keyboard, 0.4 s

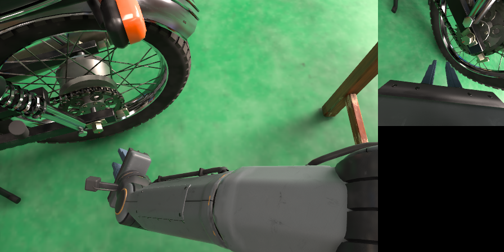R -211 753 223, -39 74 55, 42 -39 82, 30. Camera 988, -3 92 39, 100 4 0

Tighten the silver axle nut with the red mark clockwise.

> a2 r5 i4 q2 l2
